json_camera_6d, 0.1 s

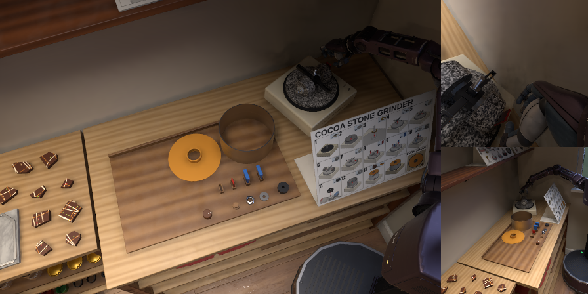R 400 -312 1259, 7 45 89, -60 -69 40, 23, tips 14 15 90, 13 64 91, 5 37 62, -8 34 55, -18 33 50. Base. Camera 1156, -7 -47 -88
{"arm": {"position": [0.400, -0.312, 1.259], "rotation": [-0.797, 0.561, -0.223, -0.600, -0.691, 0.402], "gripper": 0.023, "thumb": [0.014, 0.015, 0.090], "index": [0.013, 0.064, 0.091], "middle": [0.005, 0.037, 0.062], "ring": [-0.008, 0.034, 0.055], "little": [-0.018, 0.033, 0.050]}, "base": [0.000, 0.000, 0.000]}

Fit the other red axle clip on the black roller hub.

{"arm": {"position": [0.401, -0.308, 1.247], "rotation": [-0.812, 0.545, -0.209, -0.578, -0.702, 0.416], "gripper": 0.023, "thumb": [0.014, 0.015, 0.090], "index": [0.014, 0.064, 0.091], "middle": [0.005, 0.037, 0.062], "ring": [-0.008, 0.034, 0.055], "little": [-0.018, 0.033, 0.050]}, "base": [0.000, 0.000, 0.000]}
